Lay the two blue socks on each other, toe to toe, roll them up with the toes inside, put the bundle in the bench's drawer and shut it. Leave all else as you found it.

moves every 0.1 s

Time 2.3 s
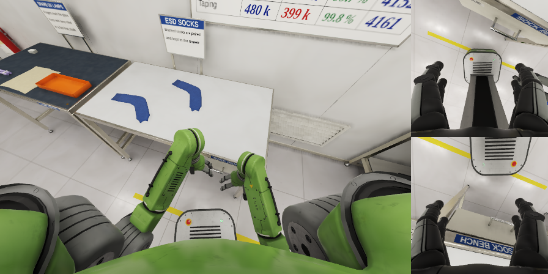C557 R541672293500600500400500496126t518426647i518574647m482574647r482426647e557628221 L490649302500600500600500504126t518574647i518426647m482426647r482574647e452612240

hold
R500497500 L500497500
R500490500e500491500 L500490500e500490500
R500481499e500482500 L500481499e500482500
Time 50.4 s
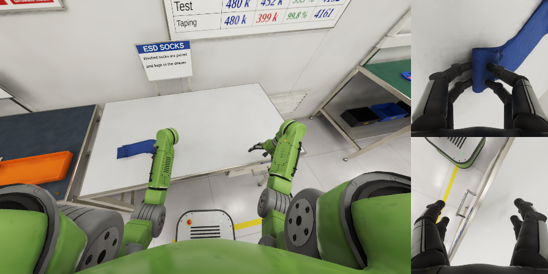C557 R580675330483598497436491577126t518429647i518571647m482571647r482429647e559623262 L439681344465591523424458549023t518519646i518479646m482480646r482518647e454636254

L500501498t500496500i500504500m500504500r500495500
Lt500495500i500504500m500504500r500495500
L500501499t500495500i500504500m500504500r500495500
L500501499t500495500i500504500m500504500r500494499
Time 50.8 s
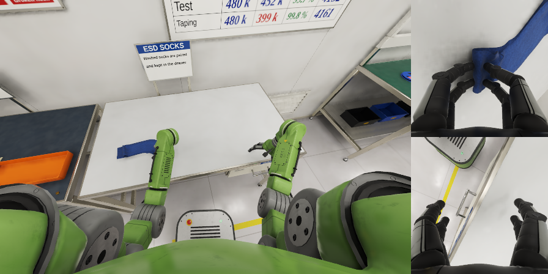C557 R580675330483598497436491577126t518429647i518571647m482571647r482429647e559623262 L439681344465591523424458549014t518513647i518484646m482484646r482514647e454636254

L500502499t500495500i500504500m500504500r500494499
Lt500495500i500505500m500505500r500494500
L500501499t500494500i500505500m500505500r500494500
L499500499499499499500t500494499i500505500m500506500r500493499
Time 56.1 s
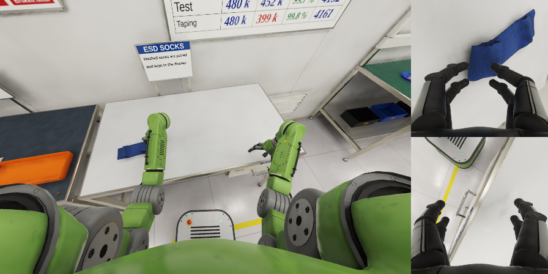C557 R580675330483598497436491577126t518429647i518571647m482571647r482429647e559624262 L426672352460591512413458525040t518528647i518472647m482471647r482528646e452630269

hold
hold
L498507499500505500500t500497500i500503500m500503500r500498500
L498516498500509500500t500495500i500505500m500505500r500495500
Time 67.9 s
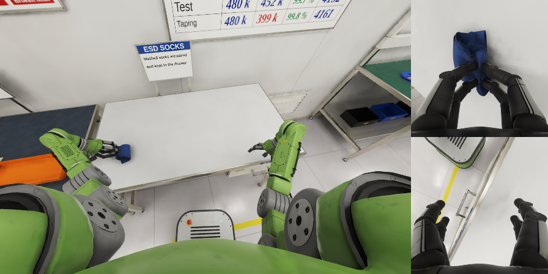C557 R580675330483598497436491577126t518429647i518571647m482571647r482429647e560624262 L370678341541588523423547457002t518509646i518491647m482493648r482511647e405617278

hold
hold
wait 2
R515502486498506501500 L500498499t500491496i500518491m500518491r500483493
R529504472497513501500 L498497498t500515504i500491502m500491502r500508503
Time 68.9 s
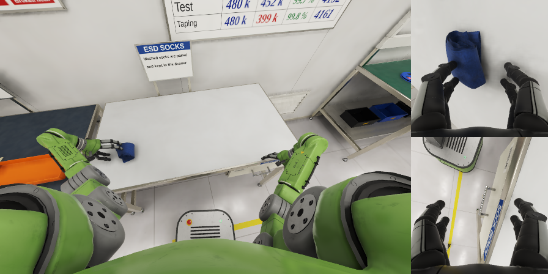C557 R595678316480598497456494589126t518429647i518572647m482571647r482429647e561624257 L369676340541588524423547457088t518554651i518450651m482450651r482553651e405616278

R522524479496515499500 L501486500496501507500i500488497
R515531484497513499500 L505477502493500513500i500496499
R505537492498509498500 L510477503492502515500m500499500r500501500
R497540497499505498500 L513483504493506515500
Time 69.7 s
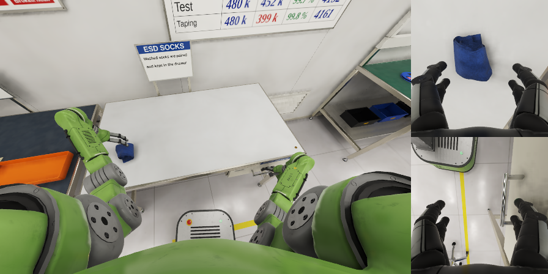C557 R599708308482598496479500598126t518429647i518572647m482571647r482429647e560636254 L376666342507600504407508465120t518568646i518432647m482432647r482568646e419618281

R498529501 L510497502496506508500
R498526501 L504498500
R499515501
R499505500
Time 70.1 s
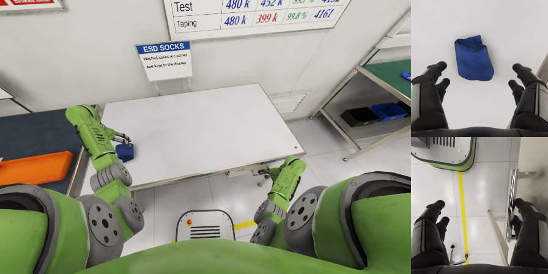C557 R598718309482598496479500598126t518429647i518572647m482571647r482429647e560638255 L378665343500600500405500470120t518568646i518432647m482432647r482568646e422619282

hold
hold
hold
hold
R501500499
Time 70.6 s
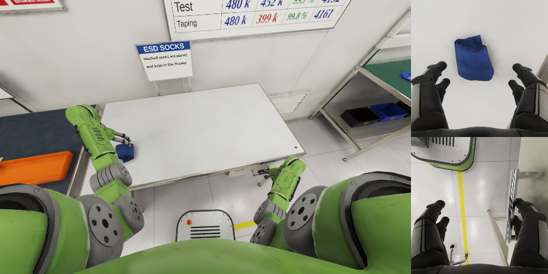C557 R598719309483598496479500598126t518429647i518572647m482571647r482429647e560638255 L378666343500600500405500470120t518568646i518432647m482432647r482568646e422619282

R501500499
R501500499
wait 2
R502500491 L507512497t500493500i500505500m500505500r500494500
R504500482 L513525496t500487500i500511500m500511500r500488500
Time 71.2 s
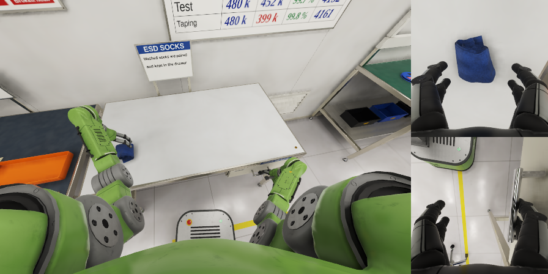C557 R599719307483598497479500598126t518429647i518573646m482574646r482429647e560638254 L380669342501600500405501470113t518564646i518435647m482435647r482565647e423620281

R506500472i500499500 L511529495t500488500i500511500m500511500r500488500
R507500464m500495502 L506525497501499501500t500492500i500511500m500511500r500488500
R508500461i500495502m500494502 L502523498t500496500i500511500m500511500r500488500
R508500461m500494502 L501521498t500496500i500511500m500511500r500488500
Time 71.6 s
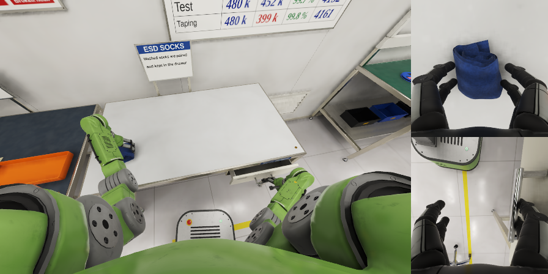C557 R602719293483598497479499598126t518429647i518573646m482574646r482429647e556638248 L382680342500600500405500469088t518553646i518449647m482449647r482549647e426625279

R508500461i500496502m500494502 L500512499t500495500i500511500m500511500r500488500
R508500461i500496502m500494502 Lt500493500i500512500m500512500r500488500
R508500462m500494502 L501500499t500492500i500512500m500512500r500488500
R508500462i500496501 L501500499t500491500i500512500m500512500r500488500
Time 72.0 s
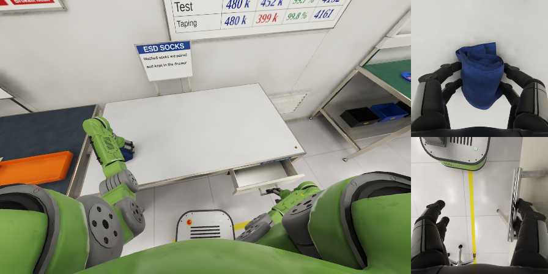C557 R605719277482598497479499598126t518429647i518572647m482571646r482429647e551638244 L382683342500600500405500469067t518545646i518462647m482462647r482536647e426626278

R508500462i500496501 Lt500491500i500512500m500512500r500488500
R509500462 Lt500490500i500512500m500512500r500488500
R509500462 Lt500488500i500505500m500507500r500495500
R508500462 Lt500488500i500506500m500506500r500495500
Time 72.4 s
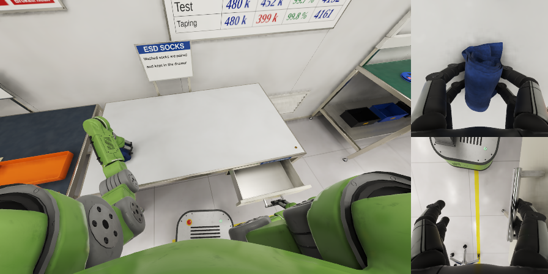C557 R609719261482598497479499598125t518429647i518570647m482570647r482429647e548637244 L382683342500600501405500469043t518532647i518473647m482473647r482526647e426626279

R507500467 Li500501499m500502499r500499499
R506501475 Lt500496499i500511497m500511497r500489497
R504501485i500498500 Lt500492497i500519494m500520494r500480494
Lt500489496i500523493m500523493r500476493
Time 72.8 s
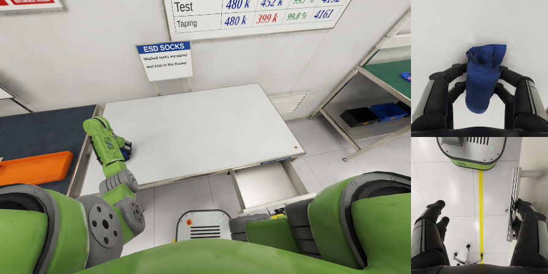C557 R611719253483598497479499598124t518429647i518569647m482570647r482429647e548637244 L382683342500600501405500469022t518523645i518485644m482483644r482517644e426626279

Ri500499500m500498501 Lt500489497i500518494m500518494
Li500511497m500515495
Ri500500501m500499501 Lt500497500i500505499m500511497r500488497
R500500499i500501500 Lt500499501i500502501m500508499r500491499
Lt500501501i500501501m500506499r500493499
Li500500501m500505500r500494499
Ri500501500 Lm500505499r500495499
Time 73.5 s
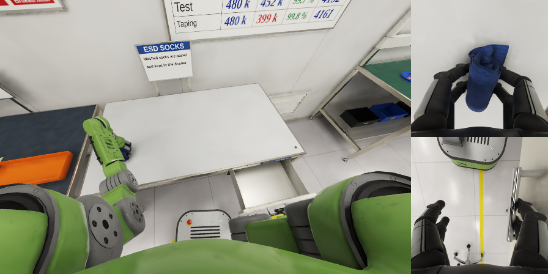C557 R611719253483598496479500598126t518429647i518571647m482571647r482429647e548637244 L382682342500600501405500469021t518523646i518486646m482482647r482517647e426626279

Lt500501500i500500501m500504499r500496499
Lm500504499
Li500499500m500503499r500496499
Rm500498500 Lt500500501
L500497499r500497500
L500484499
Rm500499500 L500469499i500501500m500503499
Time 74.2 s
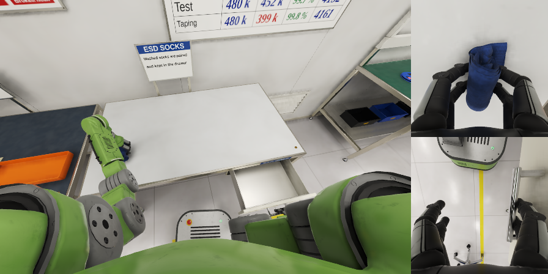C557 R611719253483598496479500598126t518429647i518571647m482570647r482429647e548637244 L382678342500600501405500469023t518524647i518484646m482482647r482518648e426626279

L500461499
L500460499
Rm500500501 L501460499
L500462500
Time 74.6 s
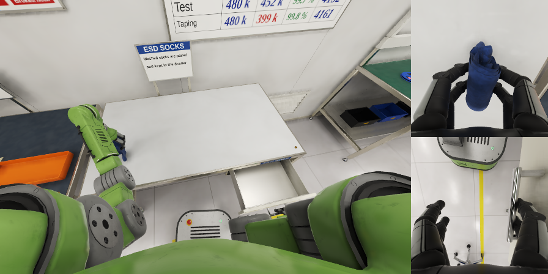C557 R611719253483598496479500598126t518429647i518571647m482571647r482429647e548637244 L382662342499600501405500469024t518524647i518484647m482481647r482518648e425620280

L500477500
Rm500499500 L500491499
hold
Lm500503500
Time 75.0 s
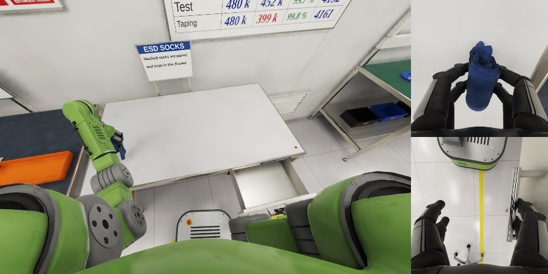C557 R611719253483598496479500598126t518429647i518571647m482571647r482429647e548637244 L382658342500600501405500469024t518524647i518484647m482481647r482518648e425617281

hold
hold
Lm500504499
hold
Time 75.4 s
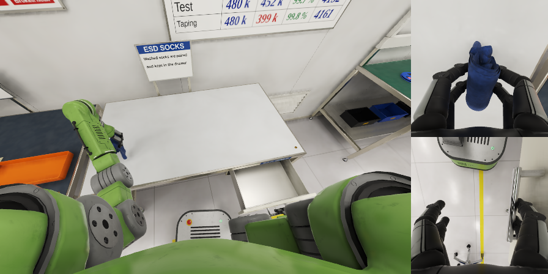C557 R611719253483598496479500598126t518429647i518571647m482571647r482429647e548637244 L382658342500600500405500469024t518524647i518484647m482481648r482518648e425617281

hold
hold
hold
hold
